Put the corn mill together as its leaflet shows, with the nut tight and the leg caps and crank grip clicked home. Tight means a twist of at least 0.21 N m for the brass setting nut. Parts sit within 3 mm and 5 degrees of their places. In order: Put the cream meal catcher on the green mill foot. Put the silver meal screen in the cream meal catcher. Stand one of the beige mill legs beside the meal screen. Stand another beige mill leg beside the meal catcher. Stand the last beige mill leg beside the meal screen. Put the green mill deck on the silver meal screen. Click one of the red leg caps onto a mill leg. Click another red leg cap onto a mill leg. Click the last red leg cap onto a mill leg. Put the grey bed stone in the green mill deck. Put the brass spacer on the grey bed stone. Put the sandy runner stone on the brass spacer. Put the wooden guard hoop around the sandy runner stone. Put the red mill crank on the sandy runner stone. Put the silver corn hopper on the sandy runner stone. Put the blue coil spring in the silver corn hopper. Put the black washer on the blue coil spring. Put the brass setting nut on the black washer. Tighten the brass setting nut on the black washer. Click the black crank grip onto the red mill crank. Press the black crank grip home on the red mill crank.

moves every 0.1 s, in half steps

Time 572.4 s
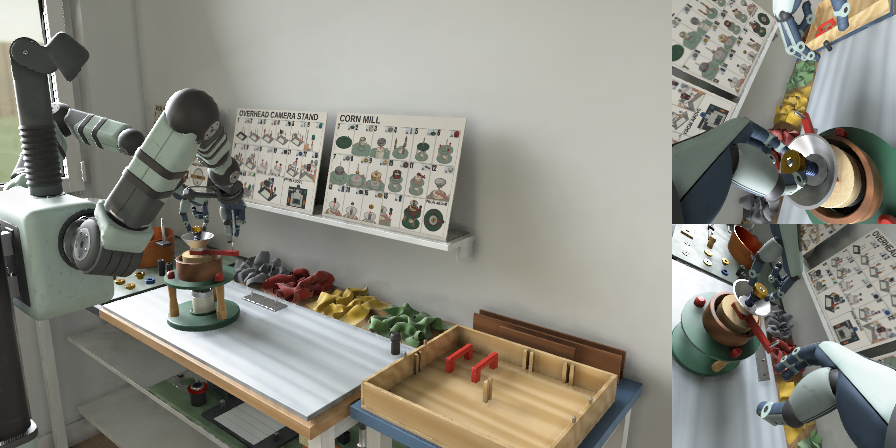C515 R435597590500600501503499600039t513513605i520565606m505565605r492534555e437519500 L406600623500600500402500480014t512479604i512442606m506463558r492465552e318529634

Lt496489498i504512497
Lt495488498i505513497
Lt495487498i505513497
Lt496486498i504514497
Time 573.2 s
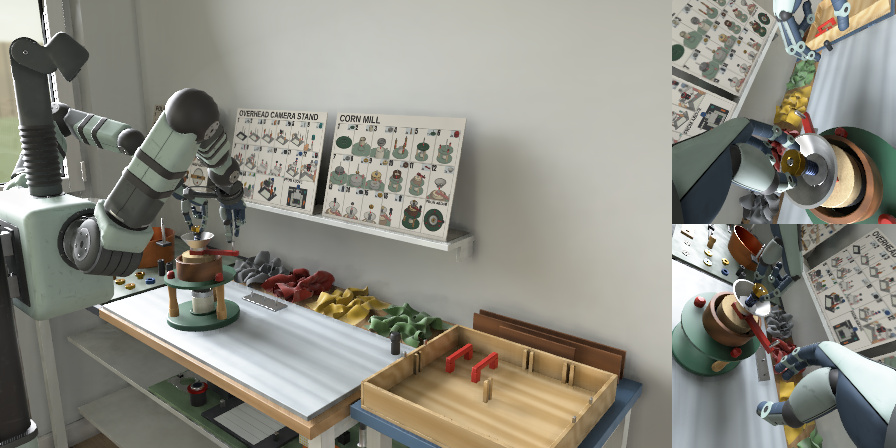C515 R435597590500600500503500600039t513513605i520565606m505565605r492534555e437519500 L406600623500600500402500480006t500474604i527448606m506463558r492465552e318529634

Lt495502500i503498500
Lt501505500i499495500
Lt508508500i492492500
Lt515508500i485492500
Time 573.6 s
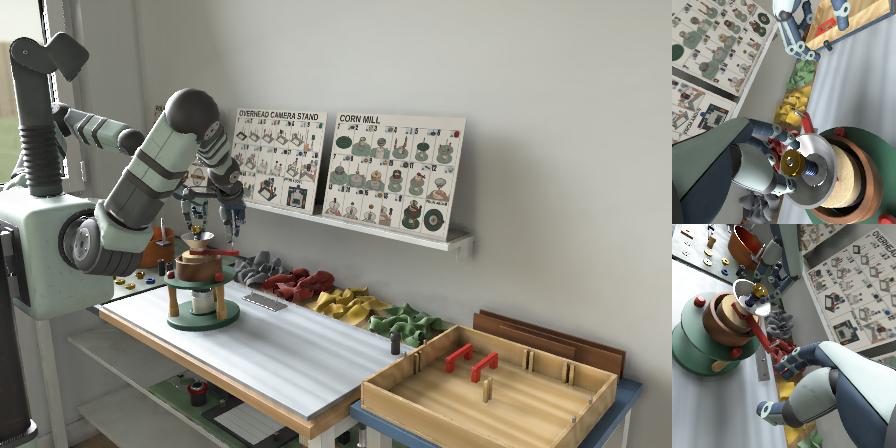C515 R435597590500600500503500600039t513513605i520565606m505565605r492534555e437519500 L406600623500600500402500480012t499478605i526443606m506463558r492465552e318529634

Lt515506500i485495500
Lt511500499i491501499
Lt505493499i497508499
Lt502488498i501513498
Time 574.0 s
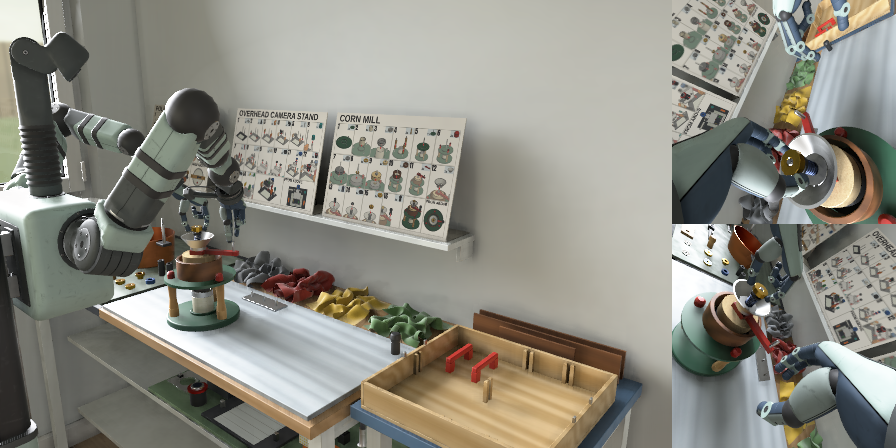C515 R435597590500600500503500600039t513513605i520565606m505565605r492534555e437519500 L406600623500600500402500480016t514481604i512441606m506463558r492465552e318529634

Lt498489498i501513498
Lt498490498
Lt497490498i502511497
Lt496489498i504512497
Lt496488498i506512497
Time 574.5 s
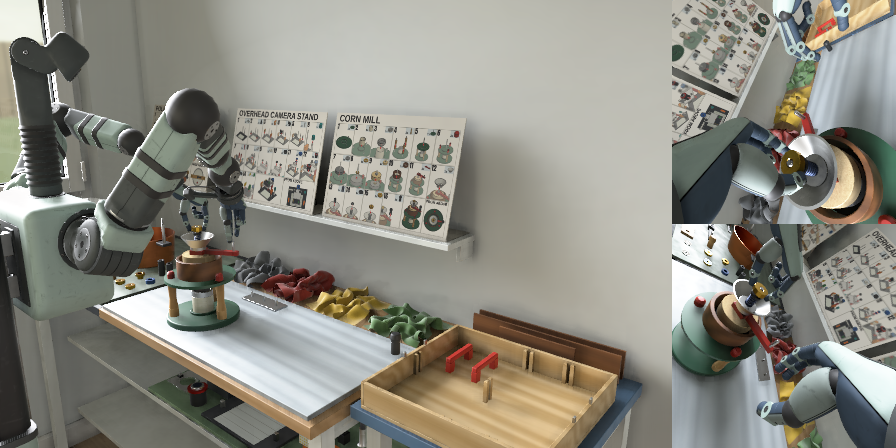C515 R435597590500600501503499600039t513513605i520565606m505565605r492534555e437519500 L407600623500600500402500480013t511479604i513443606m506463558r492465552e318529634

Lt495487498i506513497
Lt496486498i505514497
Lt497486499i502514497
Lt499486499i500514497
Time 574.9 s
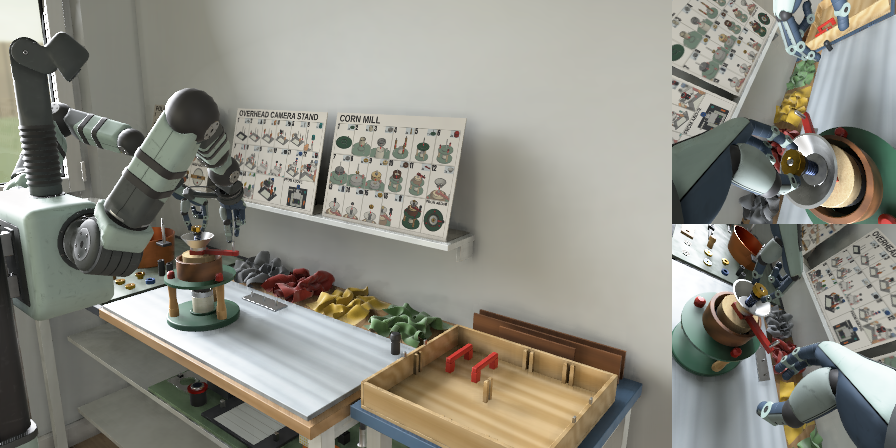C515 R435597590500600501503499600039t513513605i520565606m505565605r492534555e437519500 L406600623500600500402500480009t503476605i524446606m506463558r492465552e318529634

Lt496497500i503504500
Lt496500499i504501499
Lt495502499i503498499
Lt498503500i501496500
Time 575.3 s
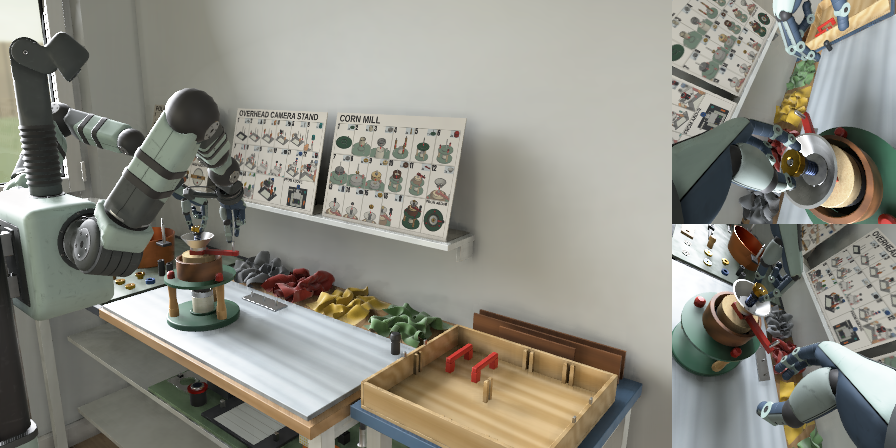C515 R435597590500600500503500600039t513513605i520565606m505565605r492534555e437519500 L406600623500600500402500480006t497475604i528448606m506463558r492465552e318529634

Lt505507500i495493500
Lt513508500i488492500
Lt517507500i484494500
Lt513503500i488498500
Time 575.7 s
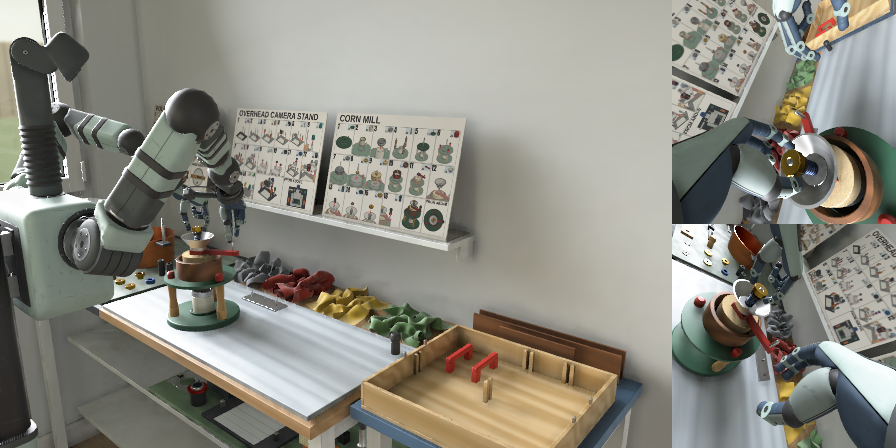C515 R435597590500600500503500600039t513513605i520565606m505565605r492534555e437519500 L406600623500600500402500480018t507482604i518439606m506463558r492465552e318529634

Lt507496499i495505499
Lt503489498i500512498
Lt501487498i502513498
Lt498490498
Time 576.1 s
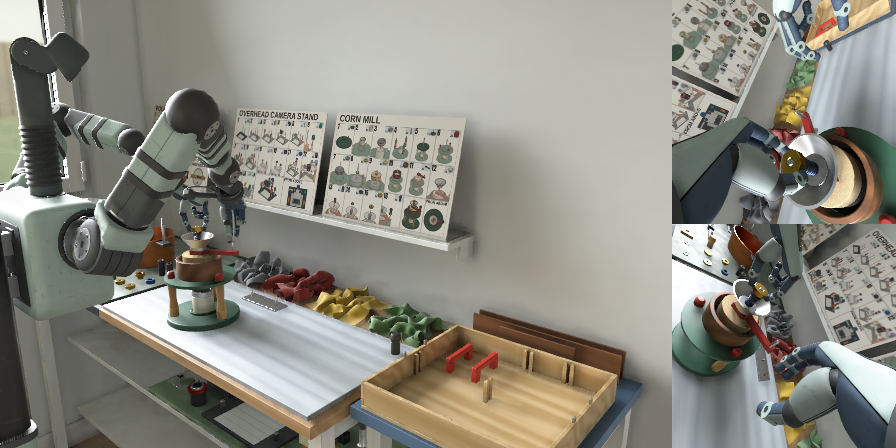C515 R435597590500600500503500600039t513513605i520565606m505565605r492534555e437519500 L406600623500600500402500480014t514479604i513442606m506463558r492465552e318529634

Lt497490498i502511498
L498500498t496490498i503511497
Lt495489498i504512497
Lt495488498i505513497
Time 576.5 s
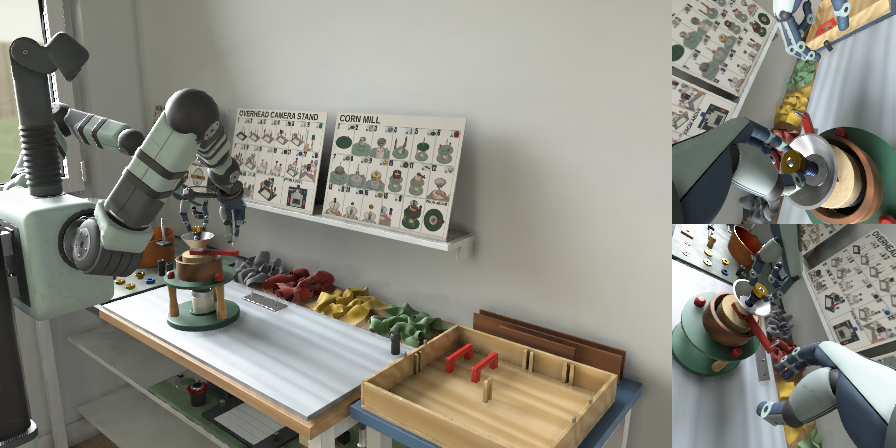C515 R435597590500600501503499600039t513513605i520565606m505565605r492534555e437519500 L407600623500600500402500480013t509479604i517443606m506463558r492465552e318529634

Lt495486498i504513497
Lt497486498i503514497
Lt498485499i501514497
hold
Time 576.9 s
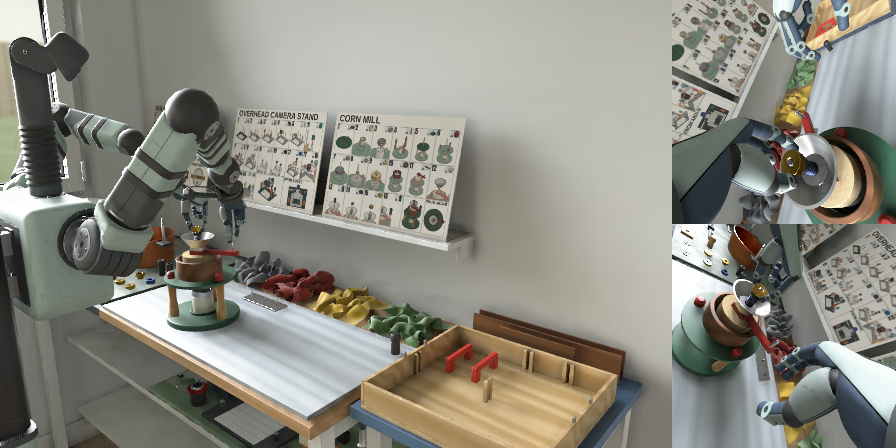C515 R435597590500600501503499600039t513513605i520565606m505565605r492534555e437519500 L406600623500600500402500480007t501474605i525447606m506463558r492465552e318529634

Lt496498500i503502500
Lt495502500i504499500
Li503498500
Lt502506500i498495500
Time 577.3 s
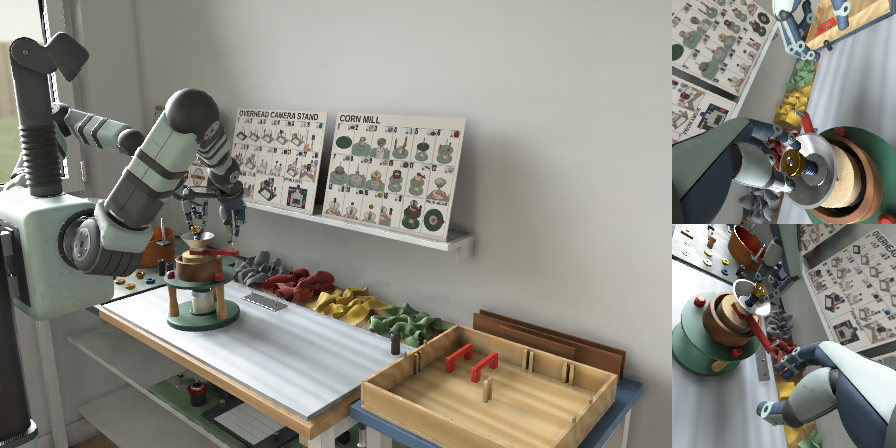C515 R435597590500600500503500600039t513513605i520565606m505565605r492534555e437519500 L406601623500600500402500480008t496476604i529446606m506463558r492465552e318530634

Lt510508500i491492500
Lt516508500i485493500
Lt515505499i486496499
Lt510499499i492502499
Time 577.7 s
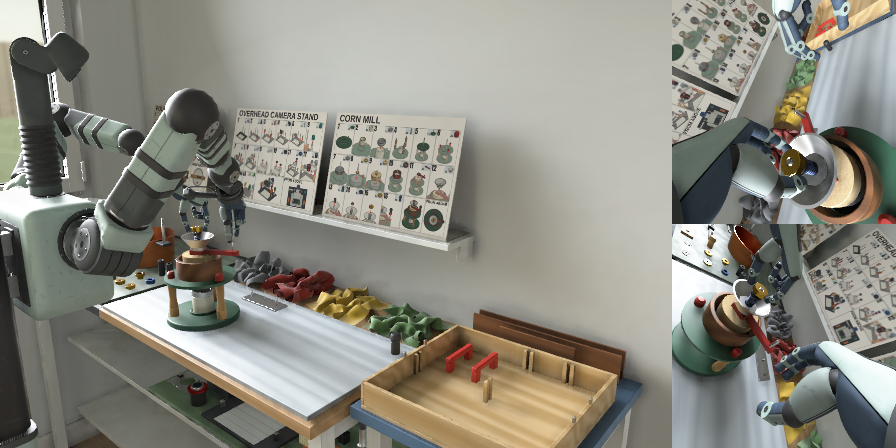C515 R435597590500600500503500600039t513513605i520565606m505565605r492534555e437519500 L406601623500600500402500480019t512483605i513439606m506463558r492465552e318530634

Lt504492499i498509499
Lt501487498i501513498
Lt498489498i502512498
hold
Lt497490498i503511497
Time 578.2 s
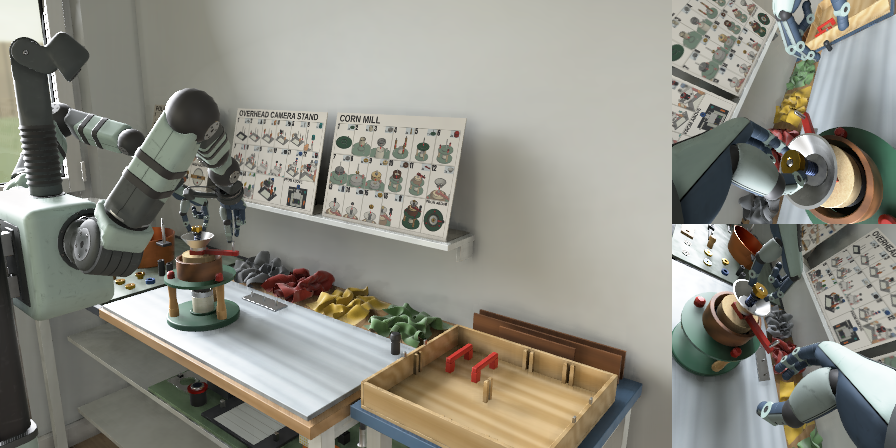C515 R435597590500600501503499600039t513513605i520565606m505565605r492534555e437519500 L406601623500600500402500480014t513479604i513443606m506463558r492465552e318530634

Lt496489498i504512497
Lt495488498i505512497
Lt495487498i505513497
Lt496486498i504514497
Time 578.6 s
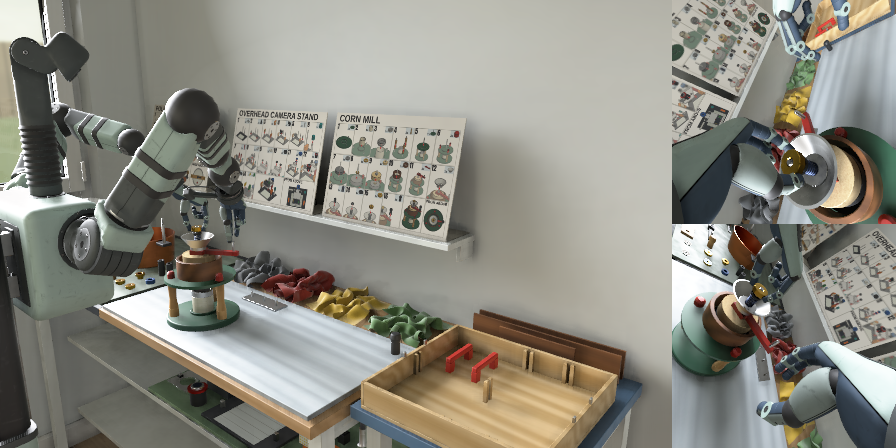C515 R435597590500600501503499600039t513513605i520565606m505565605r492534555e437519500 L406601623500600500402500480012t507478605i519444606m506463558r492465552e318529634

Lt497486498i502514497
Lt500486498i500514497
Lt496497500i503503500
Lt495500500i504500500
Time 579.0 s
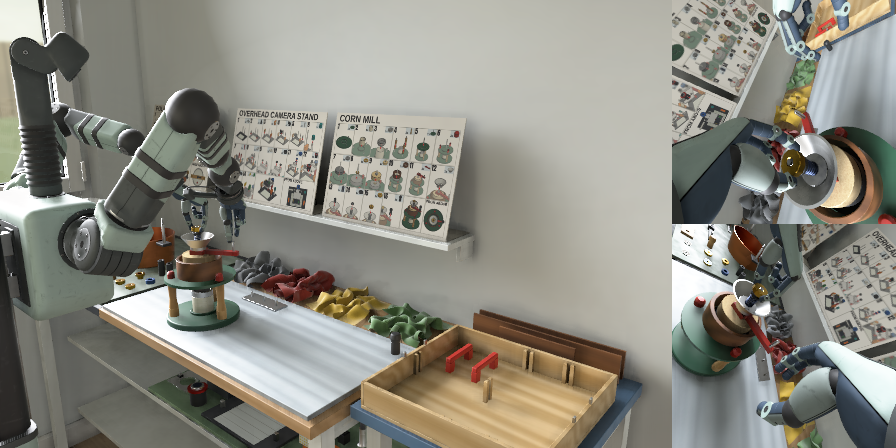C515 R435597590500600501503499600039t513513605i520565606m505565605r492534555e437519500 L406601623500600500402500480006t500474604i526448606m506463558r492465552e318529634

Lt495502500i503498500
Lt500504500i500496500
Lt507507500i493493500
Lt514508500i486492500
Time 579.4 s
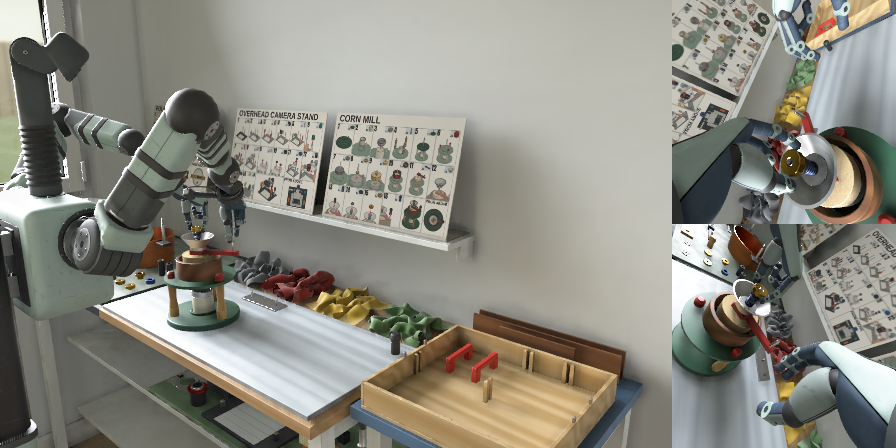C515 R435597590500600500503500600039t513513605i520565606m505565605r492534555e437519500 L406601623500600500402500480011t498477605i527444606m506463558r492465552e318530634

Lt516507500i485494500
Lt512502499i490499499
Lt506495499i496507499
Lt502488498i500512498
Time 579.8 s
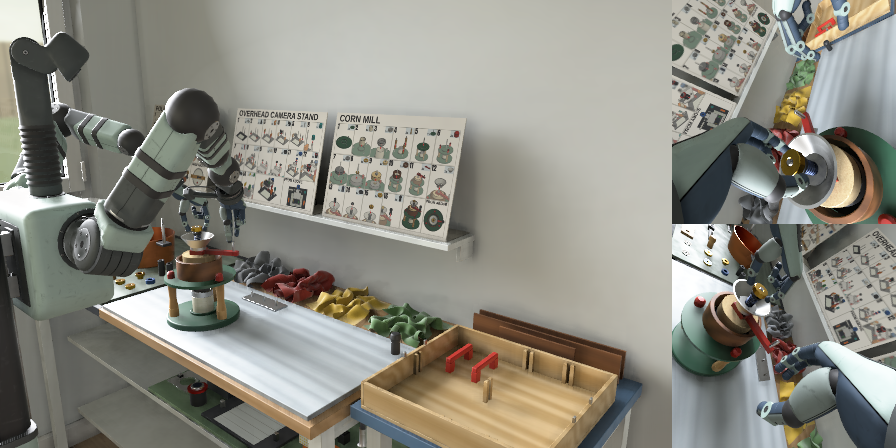C515 R435597590500600500503500600039t513513605i520565606m505565605r492534555e437519500 L406601623500600500402500480017t514482604i513440606m506463558r492465552e318530634

Lt500487498i501513498
Lt498490498
Lt497490498i502511497
Lt496489498i504512497
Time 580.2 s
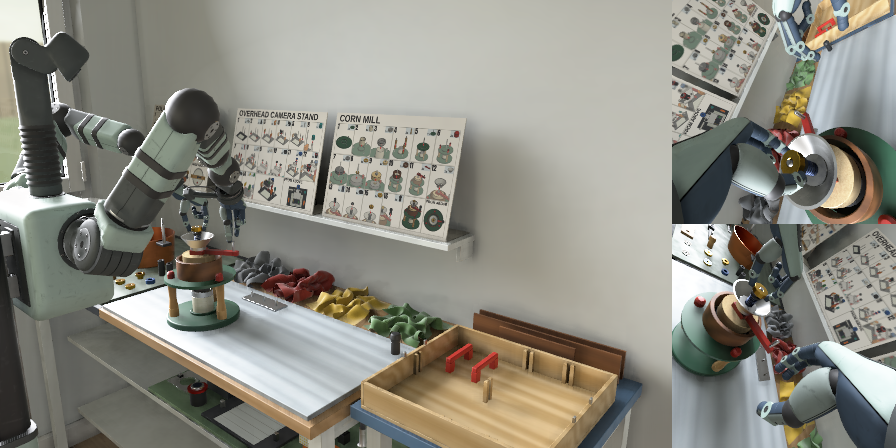C515 R435597590500600501503499600039t513513605i520565606m505565605r492534555e437519500 L407600623500600500402500480013t512479604i513443606m506463558r492465552e318530634

Lt495489498i505512497
Lt495487498i505513497
Lt496486498i505513497
Lt497486498i503514497
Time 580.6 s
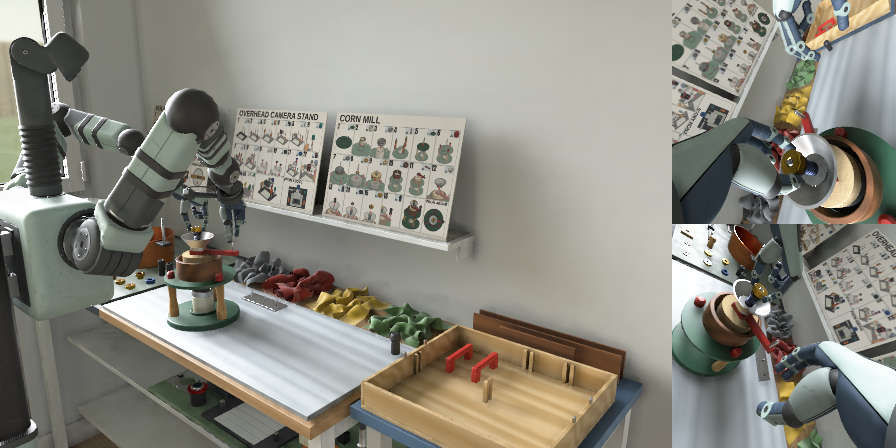C515 R435597590500600501503499600039t513513605i520565606m505565605r492534555e437519500 L406600623500600500402500480010t504477605i522445606m506463558r492465552e318530634

Lt498486498i501514497
Lt501486499i499513497
Lt496499500i504502500
Lt495502500i504499500
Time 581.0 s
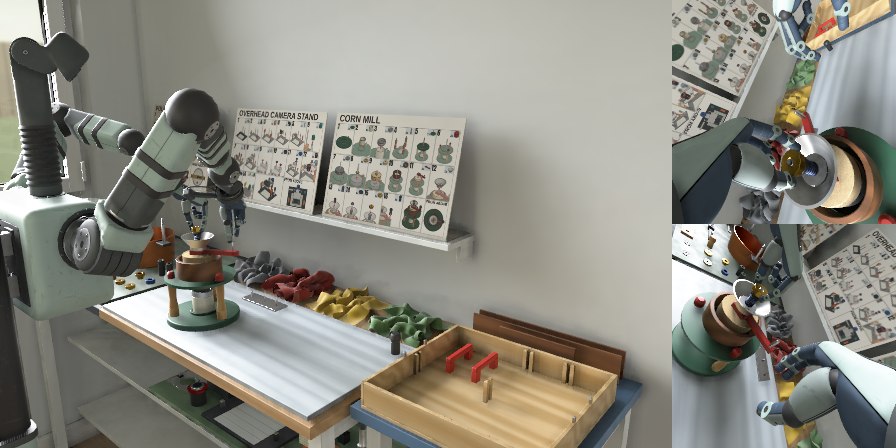C515 R435597590500600500503500600039t513513605i520565606m505565605r492534555e437519500 L406600623500600500402500480006t498474604i527448606m506463558r492465552e318529634

Lt497504500i502497500
Lt503507500i496494500
Lt511508500i489492500
Lt516507500i484493500
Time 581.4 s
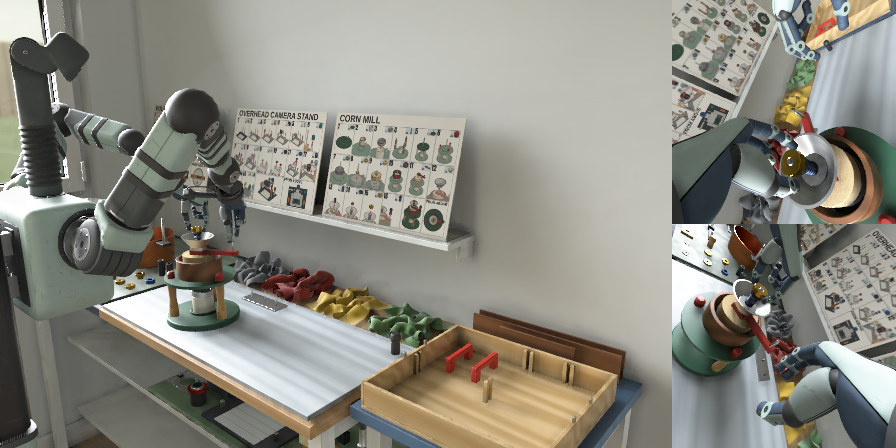C515 R435597590500600500503500600039t513513605i520565606m505565605r492534555e437519500 L406601623500600500402500480016t503481605i522441606m506463558r492465552e318530634

Lt514503499i488497499
Lt508497499i493504499
Lt503491498i499510498
Lt501488498i501513498
Lt498489498i502512498
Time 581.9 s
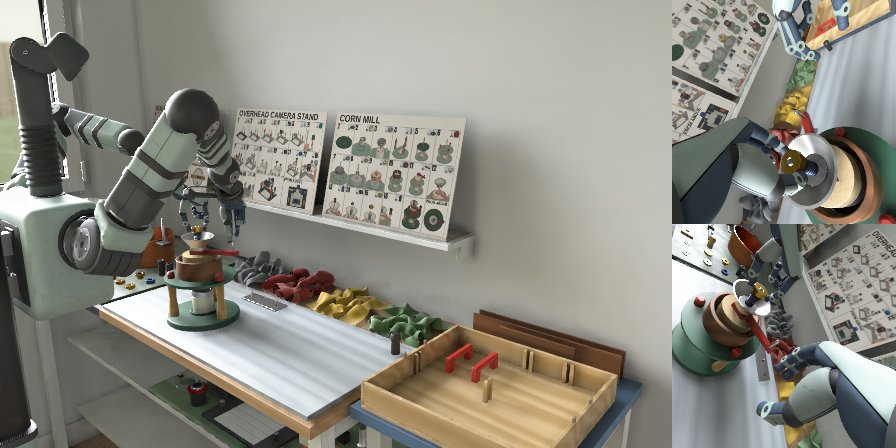C515 R435597590500600500503500600039t513513605i520565606m505565605r492534555e437519500 L407601623500600500402500480014t513479604i512442606m506463558r492465552e318530634

hold
Lt497490498i503511497
Lt496489498i504512497
Lt495488498i505513497
Lt495487498i505513497
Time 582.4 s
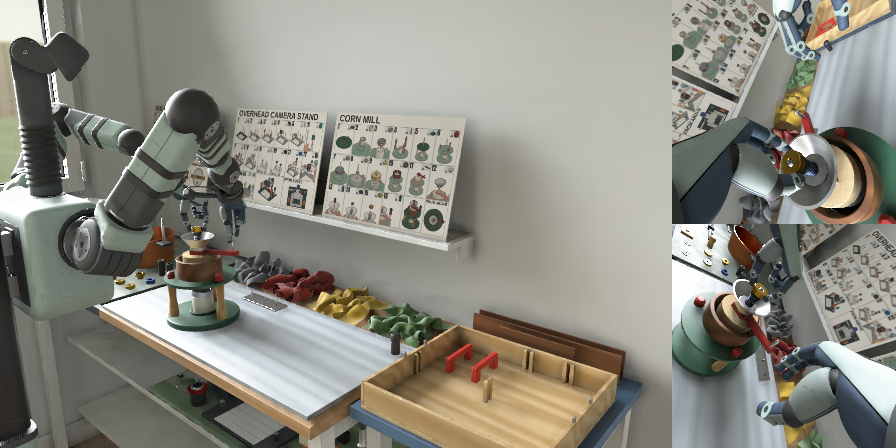C515 R435597590500600501503499600039t513513605i520565606m505565605r492534555e437519500 L407601623500600500402500480013t509479604i517443606m506463558r492465552e318530634

L498500498t496486498i504514497
Lt498485498i502514497
Lt500486499i500514497
Lt496497500i503503500
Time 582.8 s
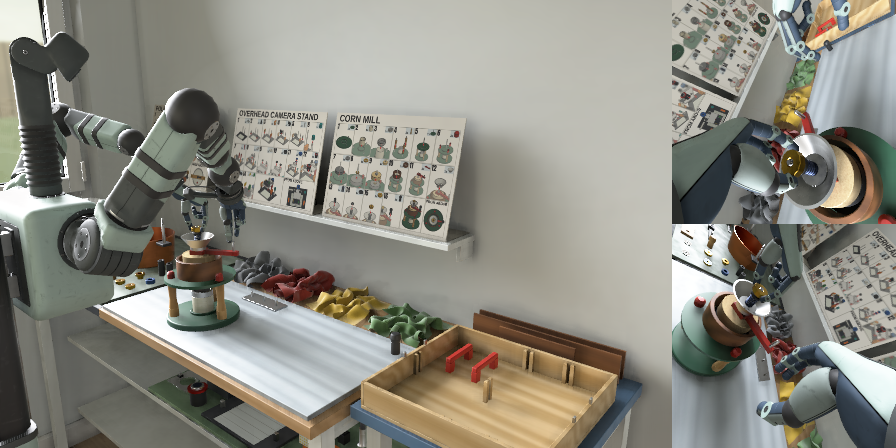C515 R435597590500600501503499600039t513513605i520565606m505565605r492534555e437519500 L406601623500600500402500480006t500474604i525447606m506463558r492465552e318529634

Lt495501500i504500500
Lt496502500i504498500
Lt501505500i499495500
Lt509508500i492492500
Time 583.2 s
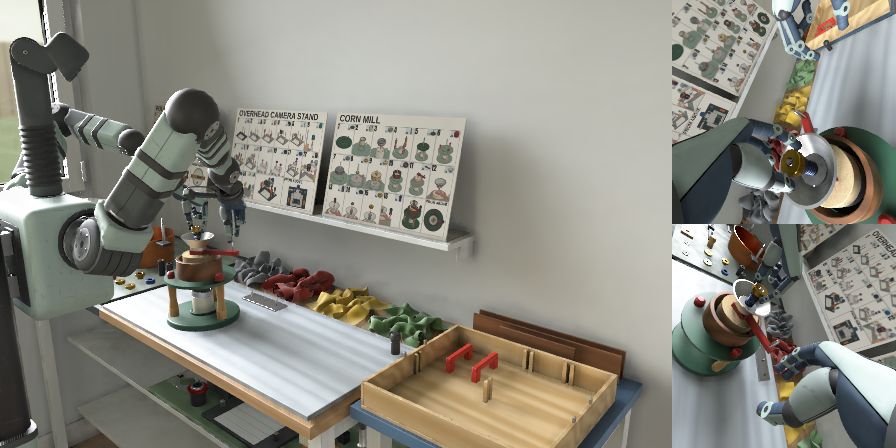C515 R435597590500600500503500600039t513513605i520565606m505565605r492534555e437519500 L406601623500600500402500480009t496476605i529446606m506463558r492465552e318530634

Lt515508500i485492500
Lt516506500i486495500
Lt510500499i491501499
Lt505493499i497508499
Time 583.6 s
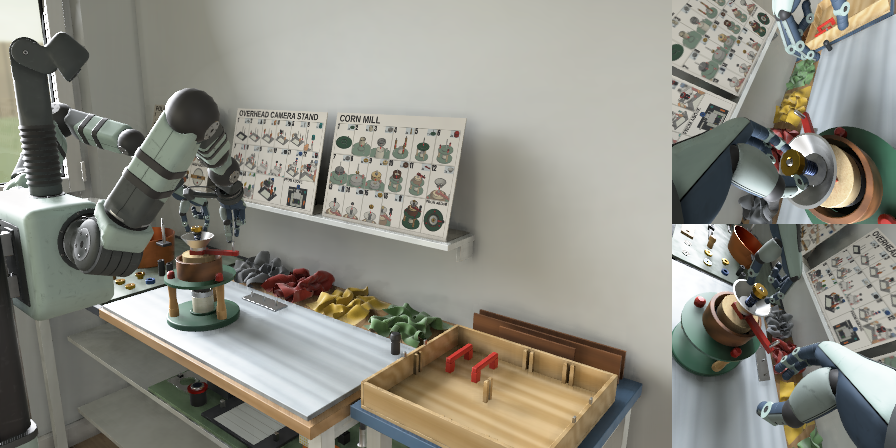C515 R435597590500600500503500600039t513513605i520565606m505565605r492534555e437519500 L406601623500600500402500480019t513483605i513439606m506463558r492465552e318530634

Lt501488498i500513498
Lt498489498i501513498
Lt498490498
Lt497490498i503511497
Lt497489498i504512497
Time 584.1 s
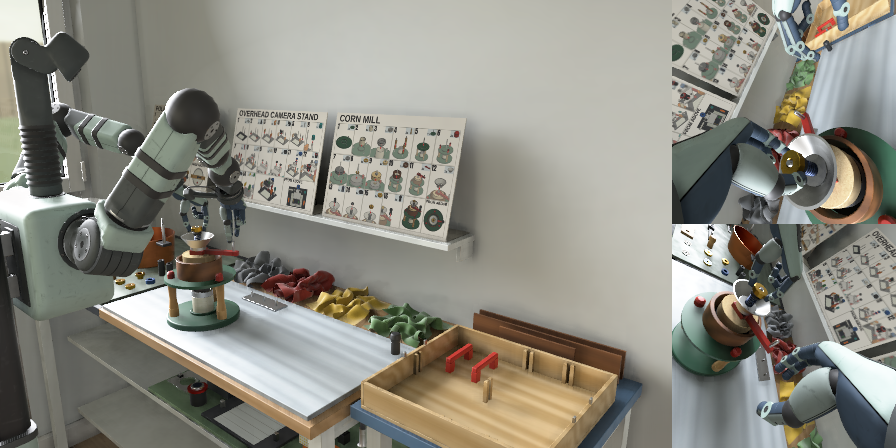C515 R435597590500600501503499600039t513513605i520565606m505565605r492534555e437519500 L407601623500600500402500480014t512479604i512443606m506463558r492465552e318530634

Lt496488498i506512497
Lt495487498i505512497
Lt495486498i504513497
Lt497485498i502514497
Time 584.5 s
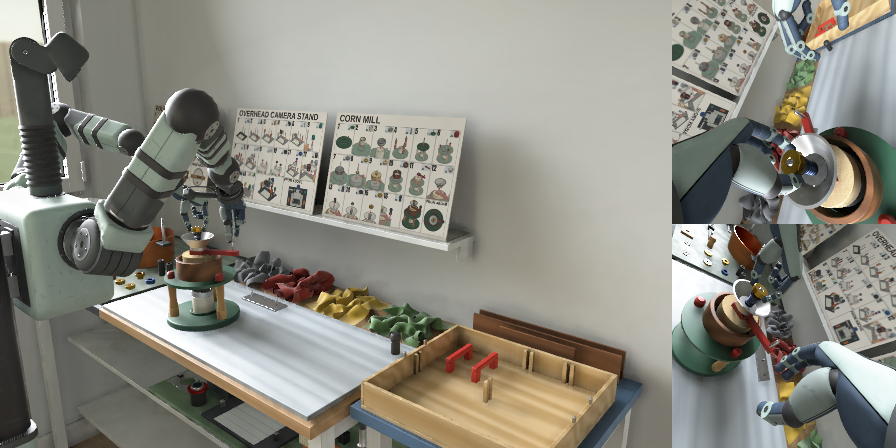C515 R435597590500600501503499600039t513513605i520565606m505565605r492534555e437519500 L406601623500600500402500480011t505477605i521444606m506463558r492465552e318530634

Li501514497
Lt496496500i504504500
Lt495499500i504501500
Lt495501500i504499500
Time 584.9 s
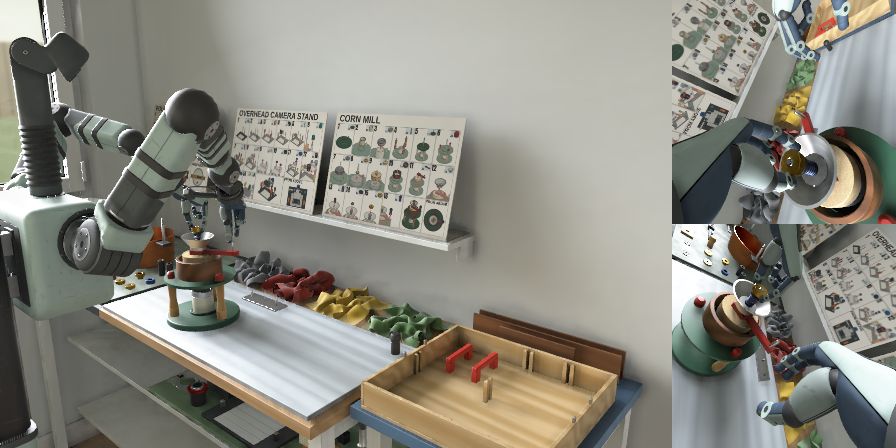C515 R435597590500600500503500600039t513513605i520565606m505565605r492534555e437519500 L406601623500600500402500480006t498474605i527448606m506463558r492465552e318530634

Lt498504500i501497500
Lt506507500i495493500
Lt513508500i487492500
Lt517507499i484494499
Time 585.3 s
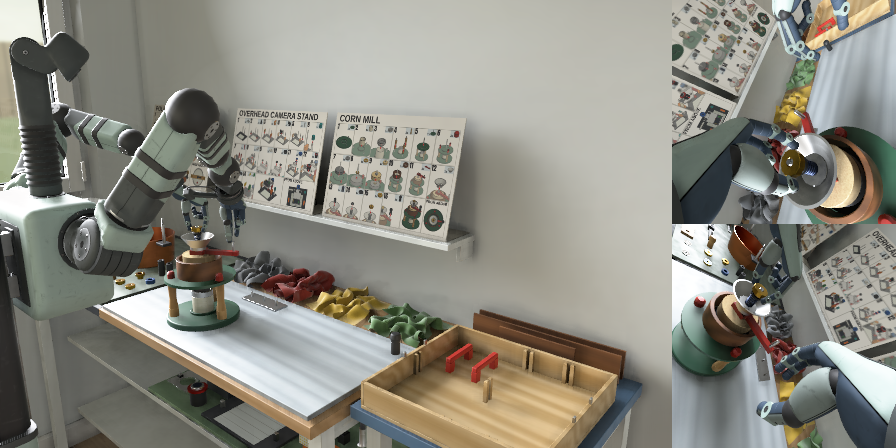C515 R435597590500600500503500600039t513513605i520565606m505565605r492534555e437519500 L406601623500600500402500480014t502479605i523442606m506463558r492465552e318530634

Lt513503499i489498499
Lt507496499i495505499
Lt502490499i500511499
Lt500487498i501513498
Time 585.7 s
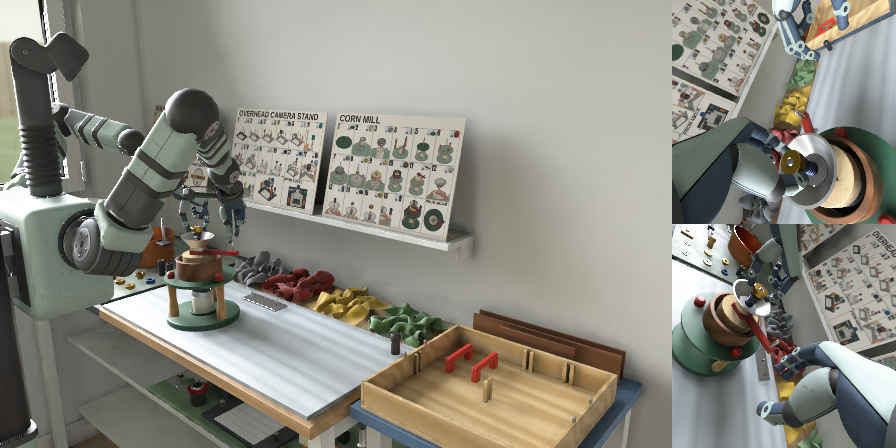C515 R435597590500600500503500600039t513513605i520565606m505565605r492534555e437519500 L406601623500600500402500480015t514480604i513442606m506463558r492465552e318530634

Lt498490498
Lt497490498i502511497
Lt496490498i503511497
Lt496489498i505512497
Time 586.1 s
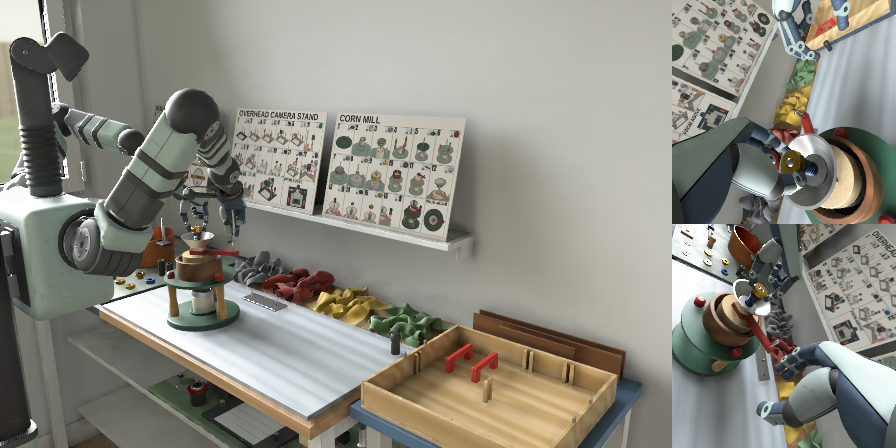C515 R435597590500600501503499600039t513513605i520565606m505565605r492534555e437519500 L407601623500600500402500480013t511479604i514443606m506463558r492465552e318530634

Lt495488498i505512497
Lt495486498i505513497
Lt496486498i503514497
Lt498485498i501514497
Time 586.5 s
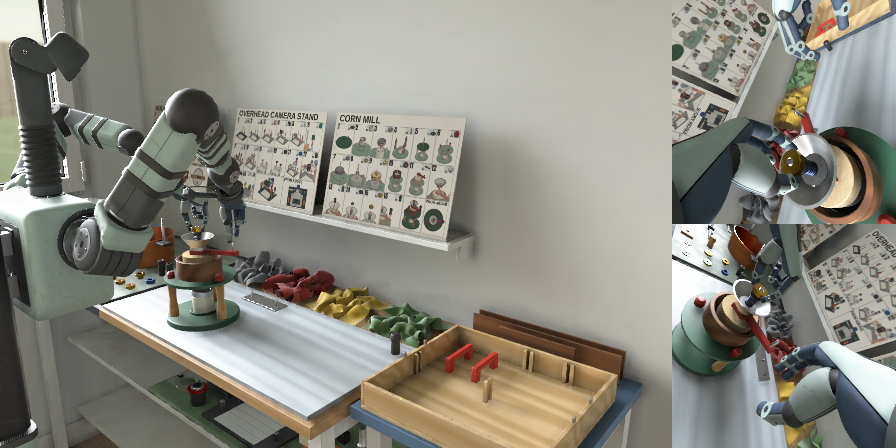C515 R435597590500600501503499600039t513513605i520565606m505565605r492534555e437519500 L406601623500600500402500480009t502476604i523446606m506463558r492465552e318530634

Li499513497
Lt496498500i503502500
Lt495501500i505499500
Lt496503500i503498500
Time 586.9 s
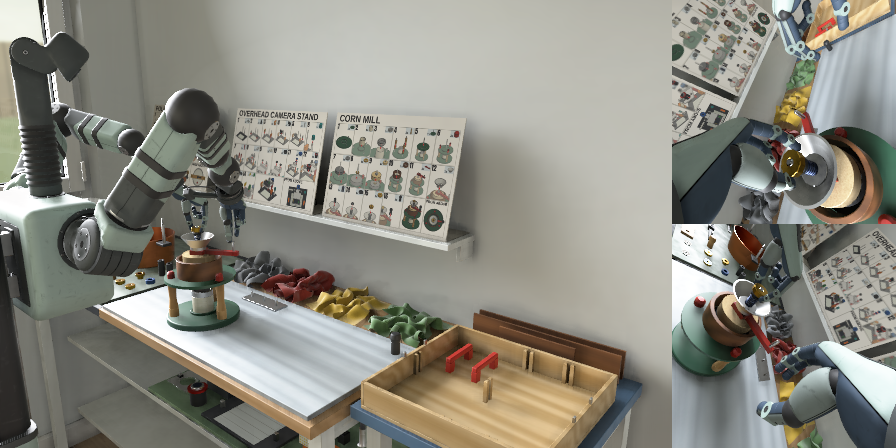C515 R435597590500600500503500600039t513513605i520565606m505565605r492534555e437519500 L406601623500600500402500480007t497474604i528447606m506463558r492465552e318530634

Lt502506500i498495500
Lt510508500i490492500
Lt516508500i485493500
Lt515504500i487496500
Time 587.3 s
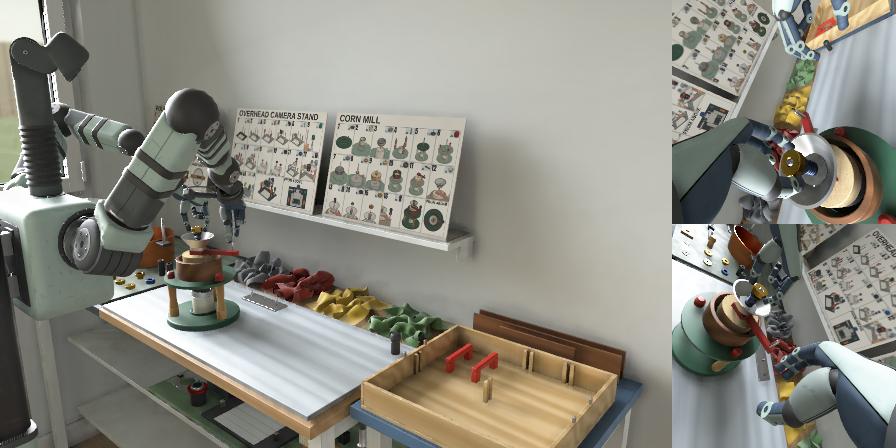C515 R435597590500600500503500600039t513513605i520565606m505565605r492534555e437519500 L406601623500600500402500480018t508482605i517439606m506463558r492465552e318530634

Lt509499499i492502499
Lt504492499i498509499
Lt501488498i501513498
Lt498489498i501512498
L498500498i502511497
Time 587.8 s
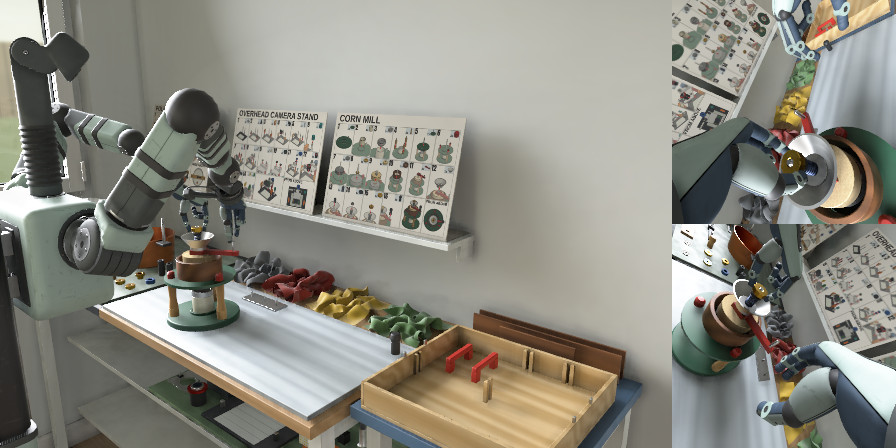C515 R435597590500600500503500600039t513513605i520565606m505565605r492534555e437519500 L407601623500600500402500480014t513479604i513443606m506463558r492465552e318530634

Lt497490498i503511497
Lt496489498i504512497
Lt496488498i505512497
Lt496487498i505513497
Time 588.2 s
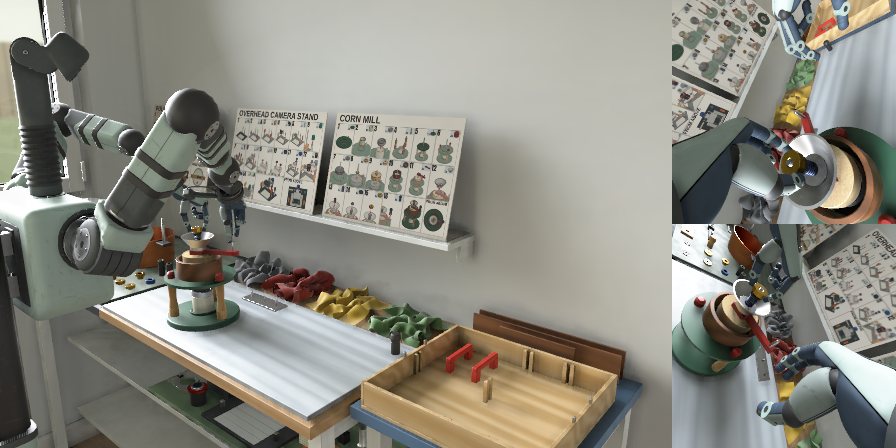C515 R435597590500600501503499600039t513513605i520565606m505565605r492534555e437519500 L406601623500600500402500480013t509479604i516443606m506463558r492465552e318530634

Lt496486498i504514497
Lt497486498i502514497
Lt499486499i500514497
Lt496497500i503503500
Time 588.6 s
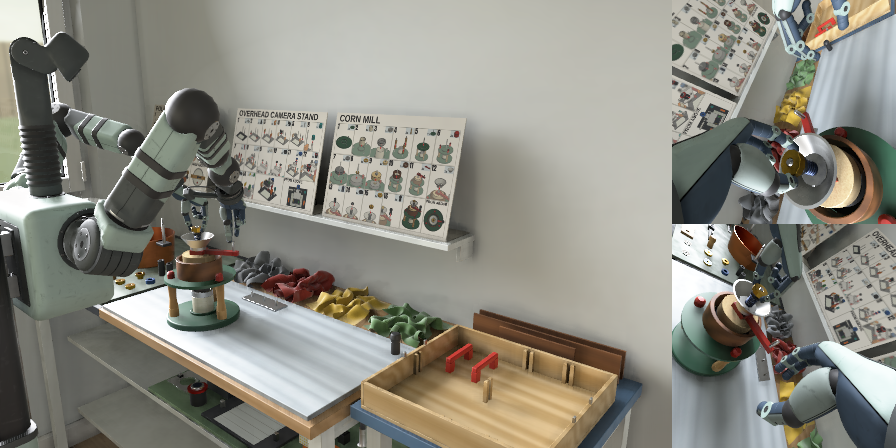C515 R435597590500600501503499600039t513513605i520565606m505565605r492534555e437519500 L406601623500600500402500480007t501474604i525447606m506463558r492465552e318530634

Lt495500500i504500500
Lt496502500i504498500
Lt500504500i500496500
Lt507507500i493493500
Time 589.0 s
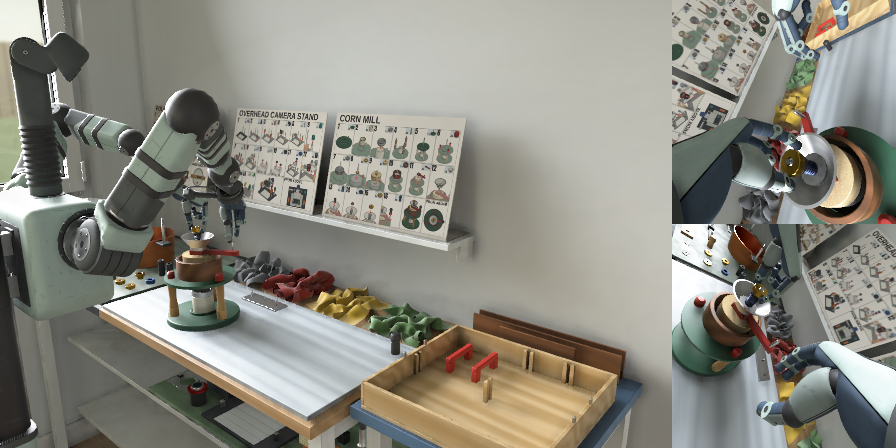C515 R435597590500600500503500600039t513513605i520565606m505565605r492534555e437519500 L406601623500600500402500480008t496476605i529446606m506463558r492465552e318530634

Lt514508500i486492500
Lt516507500i485494500
Lt512502499i490499499
Lt506494499i496507499
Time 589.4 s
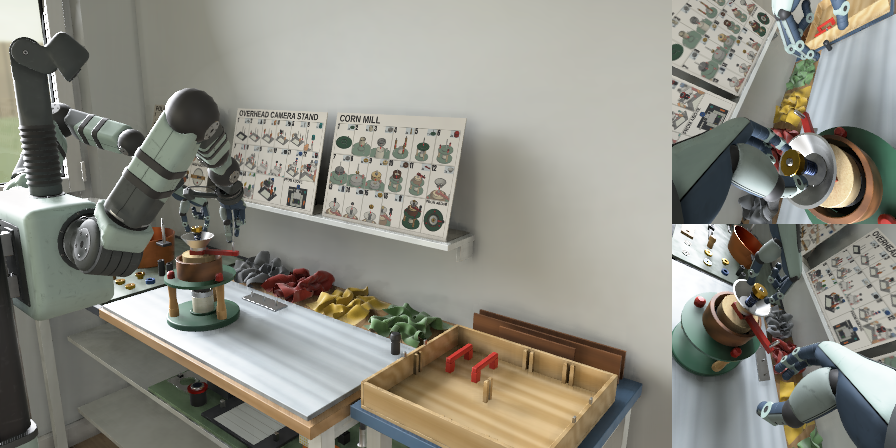C515 R435597590500600500503500600039t513513605i520565606m505565605r492534555e437519500 L406601623500600500402500480019t512483605i513439606m506463558r492465552e318530634

Lt502488498i500512498
Lt500488498i501513498
Lt498490498
Lt497490498i502511497
Lt496489498i504512497
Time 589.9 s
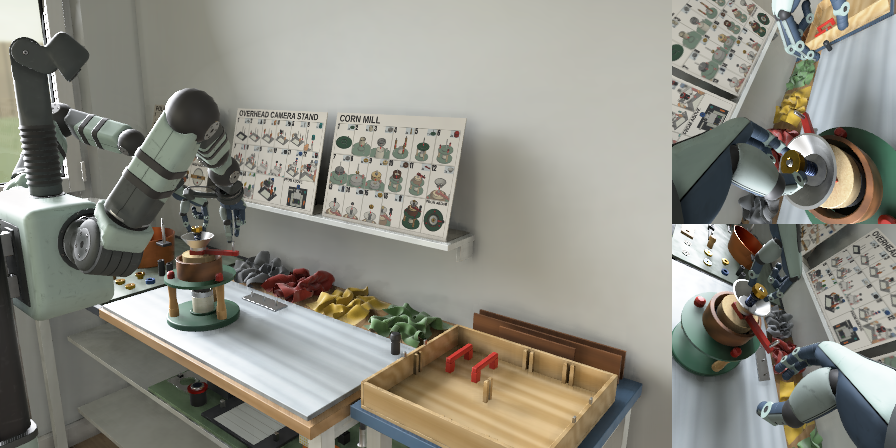C515 R435597590500600501503499600039t513513605i520565606m505565605r492534555e437519500 L407601623500600500402500480014t512479604i512443606m506463558r492465552e318530634

Lt495488498i505512497
Lt495487498i506512497
Lt496486498i505513497
Lt497486498i503514497
